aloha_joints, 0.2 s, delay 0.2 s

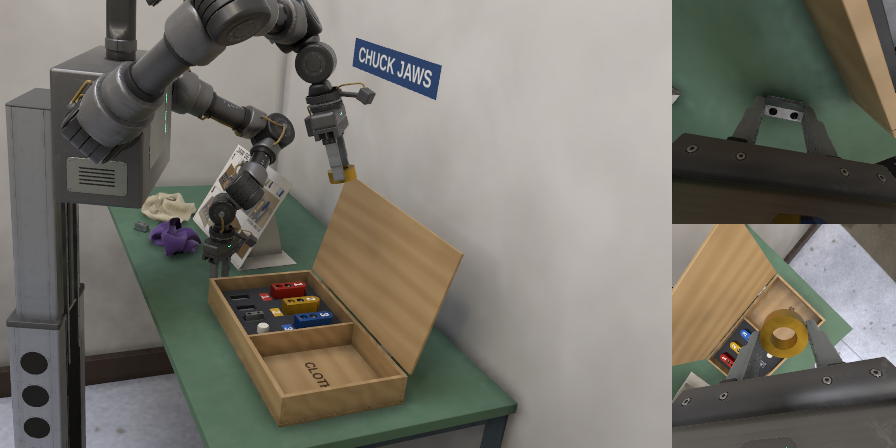R joints 140 29 -117 115 -73 19 5, 521 -237 508, 33 -8 -94, -23 -97 0, 53. L joints 67 29 -126 125 -60 -43 -27, 270 221 28, 1 0 -100, -47 -88 0, 45. Torso joints 924. Base. Camera 389 -1510 880, 10 93 -35, 99 -6 12
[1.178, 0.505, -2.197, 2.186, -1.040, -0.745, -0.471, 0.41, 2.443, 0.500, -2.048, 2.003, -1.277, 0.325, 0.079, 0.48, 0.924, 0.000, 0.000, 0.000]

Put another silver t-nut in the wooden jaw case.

[1.184, 0.503, -2.197, 2.195, -1.048, -0.743, -0.458, 0.32, 2.445, 0.500, -2.047, 2.004, -1.278, 0.326, 0.080, 0.39, 0.924, 0.000, 0.000, 0.000]
